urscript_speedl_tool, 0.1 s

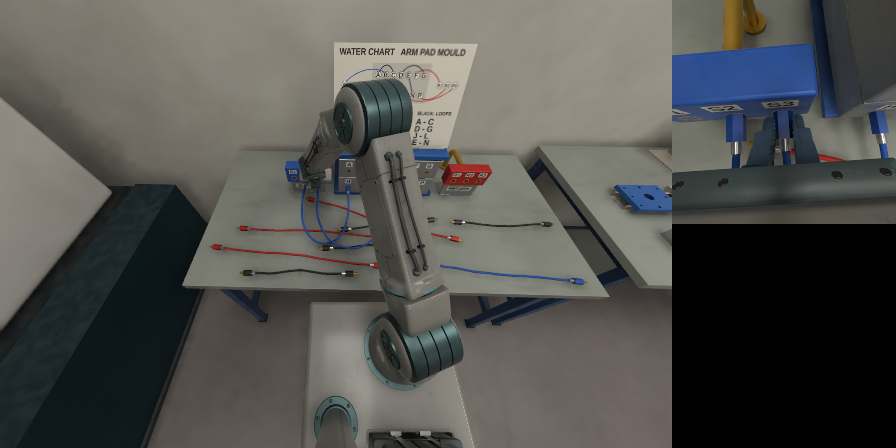R -70 632 650, 1 81 58, 100 0 -2, 17. Base. Head 0 55. Camera 1538, 0 82 57, 100 0 0

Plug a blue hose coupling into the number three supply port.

speedl(in_tool([0.012, 0.001, 0.003, -0.01, 0.00, 0.03]), a=5)
rq_move(255)
set_base([0.000, 0.000, 0.00])
set_head([0.00, 0.00])
